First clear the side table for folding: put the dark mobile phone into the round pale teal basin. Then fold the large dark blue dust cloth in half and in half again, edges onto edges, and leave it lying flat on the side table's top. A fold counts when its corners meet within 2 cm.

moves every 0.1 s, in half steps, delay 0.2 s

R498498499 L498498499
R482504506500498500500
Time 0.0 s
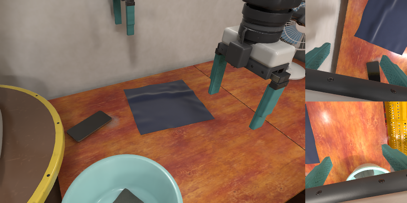C538 R545571332500600500546500411110e474464295 L476570438500600500546500411110e413460392

R455512518500496500500
R427518531500492500500
R407524543500490500497
R397528549500488500500
R393530548500488500496
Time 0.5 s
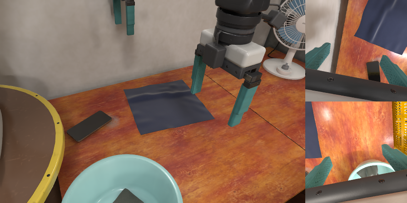C538 R533575337500600500550500413110e470462296 L476570438500600500546500411110e413460393

R393530548500488500506
R393530548500488500500
R393528548502488501500
R393528548502488501500
R393530548500488500497
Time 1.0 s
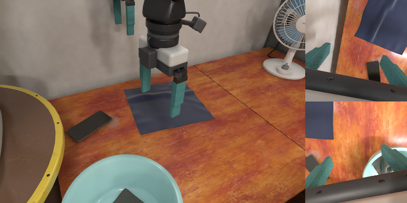C538 R504583350500600500560499420106e460457300 L476570438500600500546500411110e413460393

R395530549500488500506
R396530547502488501500
R394530546502488501500
R393532548502488501500
R394534546502488501500
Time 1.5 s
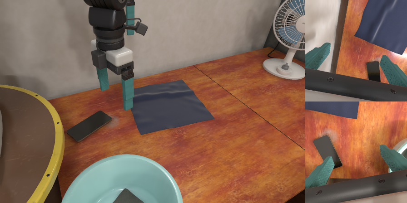C538 R475592364500600500568500427102e453456310 L476570438500600500546500411110e413460393

R402548542500490500500
R412564540500490500500
R436582529502492501503
R467598512
R489594501
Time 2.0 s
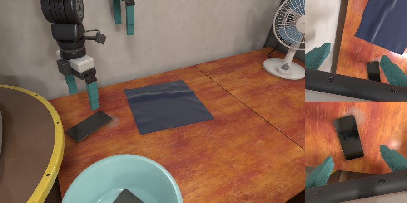C538 R449606376500600499576499434102e445461328 L476570438500600500546500411110e413460393

R496572499
R498540499503500500503
R500514497501500498495
hold
hold
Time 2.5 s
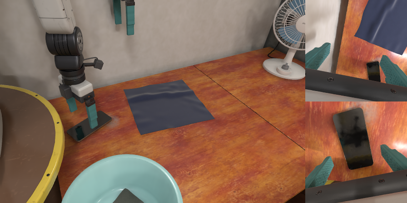C538 R446625377500600500576500435105e443474346 L476570438500600500546500411110e413460392

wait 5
R500498497
hold
hold
R506516505500498500497
R512534514500496500495
R512542514500496500505
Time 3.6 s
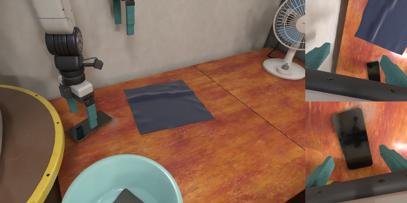C538 R446625377500600500576500435100e443474346 L476570438500600500546500411110e413460393

R508542509
R505536504
R500528500
R498516499
hold
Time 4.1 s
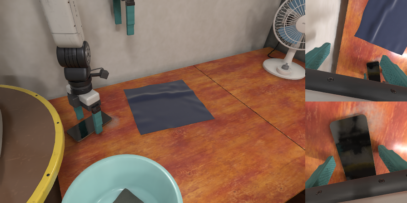C538 R449636380500600499577500437095e446483354 L476570438500600500546500411110e413460393

hold
R501498498500500500460
R498498499500500500460
R498498499500500500460
R500498497500500500466
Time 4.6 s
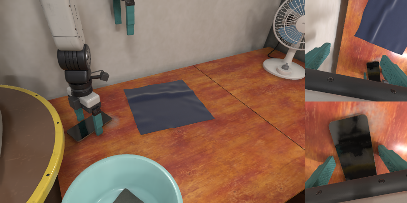C538 R449638380500600500577500437094e446485356 L476570438500600500546500411110e413460393

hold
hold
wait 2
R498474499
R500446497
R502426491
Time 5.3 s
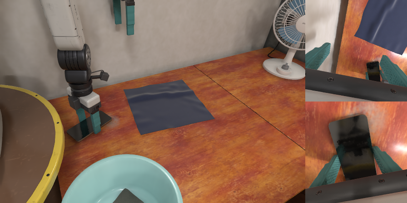C538 R449638380500600500577500437072e446485356 L476570438500600500546500411110e413460393

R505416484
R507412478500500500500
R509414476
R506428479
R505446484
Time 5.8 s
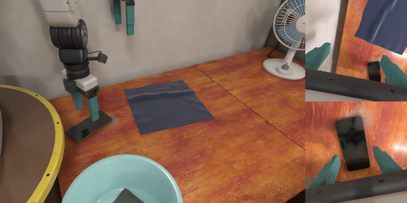C538 R450618378500600500577500437073e446470340 L476570438500600500546500411110e413460393

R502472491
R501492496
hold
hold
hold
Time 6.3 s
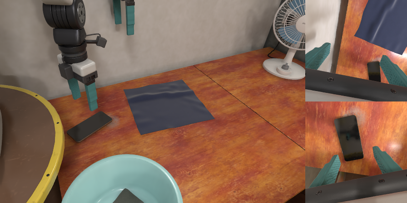C538 R451606374500600500577500437073e446463329 L476570438500600500546500411110e413461393

R496524505500500500540
R493552509500500500540
R491568511500500500540
R492572514503500500540
R492572514503502500535
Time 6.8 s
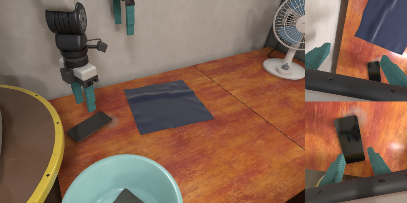C538 R451612376500600499577500437050e446466335 L476570438500600500546500411110e413460393

R491568511500502500512
R495558506500500500500
R499546502
R498538499
R498530499
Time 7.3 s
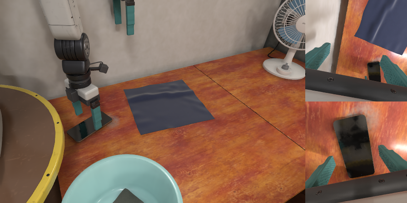C538 R449631379500600499577500436095e446480351 L476570439500600500546500411110e413460392

R498516499
hold
hold
R500498497501500498460
R500498497501500498460
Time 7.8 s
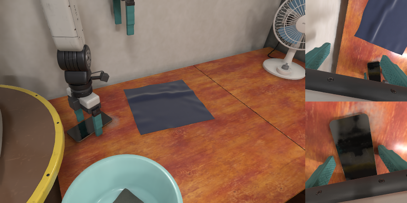C538 R449638379500600500577500436095e446485355 L476570438500600500546500411110e413460392

R498498499500500500460
hold
R500500497500500500460
R500500497500500500468
hold
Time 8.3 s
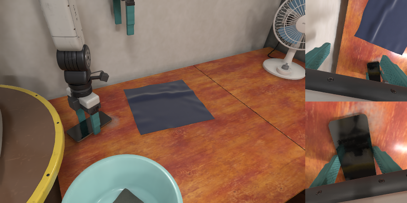C538 R449638379500600500577500436073e445485355 L476570438500600500546500411110e413460393

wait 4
R498476499
R500450497
R503428492
R506418487
R508410481e514438424
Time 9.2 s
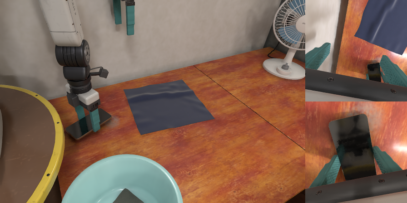C538 R449633379500600500577500436073e445481352 L476570439500600500546500411110e413460393

R509410476
R507424478
R505442484
R503468490
hold
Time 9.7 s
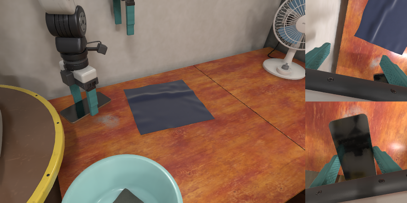C538 R451610375500600500577500436073e446465332 L476570438500600500546500411110e413460393

hold
hold
R512494472
R527490440
R539486413
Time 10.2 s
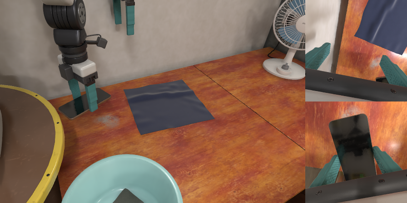C538 R451606374500600500577500436073e446462329 L476570438500600500546500411110e413460393

R548484398
R550484392
R550484389
R551484387
R550484389
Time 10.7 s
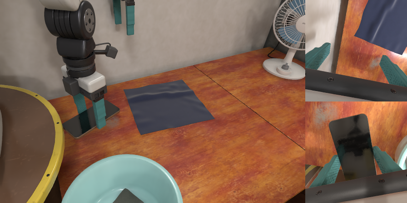C538 R463603351500600500577500436073e451456312 L476570438500600500546500411110e413460393

R550484389
R554482390
R554484390
R549492393
R541520407
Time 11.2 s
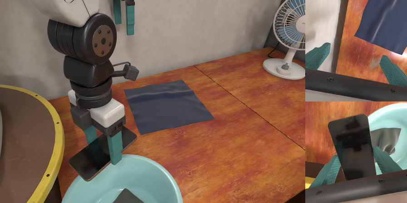C538 R477599321500600500577500436073e453452289 L476570438500600500546500411110e413461393

R533550427
R522576459
R508590486
R500594497
R497588500
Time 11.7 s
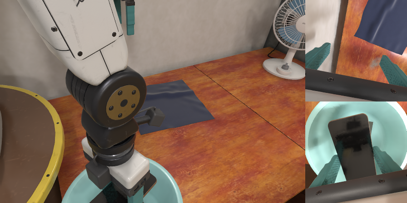C538 R488608299500600500577501436073e464457283 L476569438500600500546500411110e413461393

R499572502
R499554502
R497544500
R497536500
R500520500
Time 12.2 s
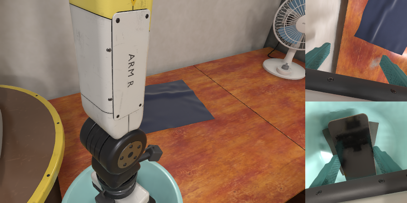C538 R488630299500600500577500436073e484474302 L477570438500600500546500411110e413460392

hold
hold
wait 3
R498500499
R497500500
hold
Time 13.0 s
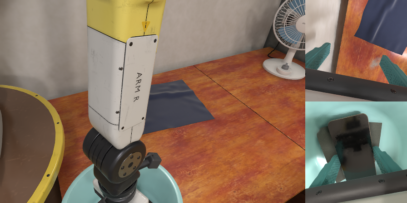C538 R488635299500600500577500436073e488480307 L476570438500600500546500411110e413460393

hold
hold
R498500499500500500516
hold
hold
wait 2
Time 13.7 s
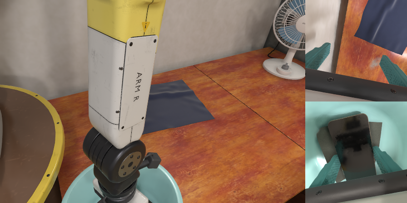C538 R488636299500600499577500436073e488480307 L476570438500600500546500411110e413460393

hold
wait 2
R500464500
R500426500
R502396501
R505384509502496501497
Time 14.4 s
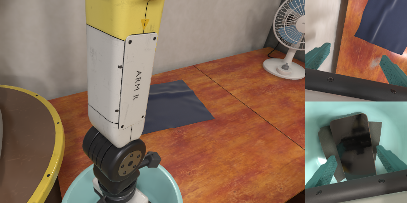C538 R488633299500600500577500436089e486477305 L477570438500600500546500411110e413460393

R521390537500486500507
R537410566500474500490
R549446593499466502500
R558478610502460501491 L501502498500498500493
R560496617502458501500 L519516495500484500500
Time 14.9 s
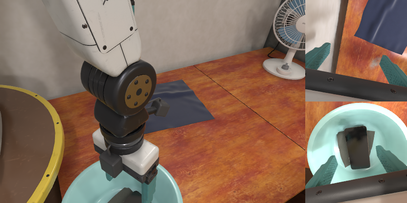C538 R493605307501600500583499445086e463457284 L476569438500600500546500411110e413461393

R562500615500458500496 L540530491500468500482
R562502615500456500500 L557544489500454500500
R559502616503456500496 L563552491501444498492
R560500614503458500500 L558554495501440498500
R560500614501458498496 L550548501500440500494
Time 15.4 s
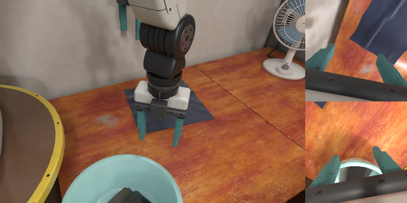C538 R509602338499600499598500481073e475465296 L485576437500600500564500424092e421465394

R558500613501458498500 L542546508500440500500
R556500606501460498500 L537544511501440498493
R545500585501468498500 L536542513501440498500
R531500561501478498500 L534542515501440498494
R516498531 L534542512501440498500
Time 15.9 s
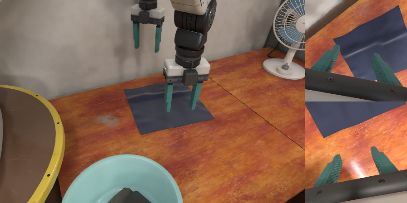C538 R526603370499600500598501521065e488481310 L499590438500600500596500471071e437475395

R504498508501496498503 L531540512500442500497
L525532510500454500500
L518522507501468498500
L509510502501484498500
R498498499500502500495
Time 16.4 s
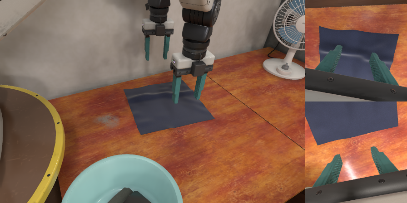C538 R530603378500600500595500532065e491487315 L508601442499600499597501524062e449487395

hold
L498498499
R498500496501500498505
hold
R498498499500500500500
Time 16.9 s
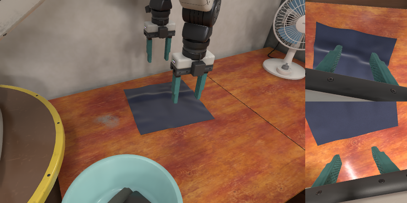C538 R530603378500600500595500531063e490487315 L509603443500600500595500531062e450488395

hold
hold
L498498499
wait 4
L497496498
hold
hold
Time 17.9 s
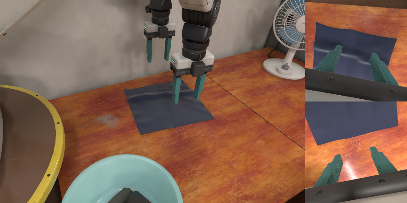C538 R530603378500600500595500531063e490486315 L509603443500600500595500531062e450489395

hold
R497526510500500500495 L498526499500500500496
R493556525500498500489 L497556500500500500490
R491578534 L497578500500498500500
R490584535501500498494 L497586500500498500485
